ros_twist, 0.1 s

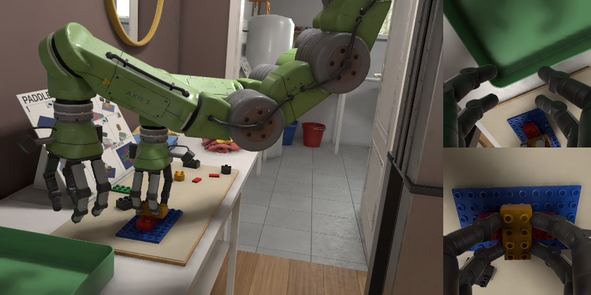R 467 172 57, 0 0 -100, 2 100 0, 25, tips 18 -21 145, 18 20 145, -18 20 145, -18 -21 145. L 522 389 136, 0 0 -100, 88 -48 0, 42, tips 18 29 147, 18 -29 147, -18 -29 146, -18 29 147. Base. Camera 167 985 433, 18 -95 -26, -98 -20 6

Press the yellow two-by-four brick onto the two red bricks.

right_twist: {linear: {x: -0.001, y: 0.000, z: 0.007}, angular: {x: 0.00, y: 0.00, z: 0.00}}
right_gripper: {position: 0.013}
right_thumb: {thumb_x: 0.000, thumb_y: -0.043, thumb_z: 0.010}
right_index: {index_x: 0.000, index_y: 0.056, index_z: 0.016}
right_middle: {middle_x: 0.000, middle_y: 0.056, middle_z: 0.016}
right_ring: {ring_x: 0.000, ring_y: -0.058, ring_z: 0.016}
left_twist: {linear: {x: 0.000, y: 0.000, z: 0.000}, angular: {x: 0.00, y: 0.00, z: 0.00}}
left_gripper: {position: 0.042}
left_thumb: {thumb_x: 0.000, thumb_y: 0.000, thumb_z: 0.000}
left_index: {index_x: 0.000, index_y: 0.000, index_z: 0.000}
left_middle: {middle_x: 0.000, middle_y: 0.000, middle_z: 0.000}
left_ring: {ring_x: 0.000, ring_y: 0.000, ring_z: 0.000}
cmd_vel: {linear: {x: 0.000, y: 0.000}, angular: {z: 0.00}}
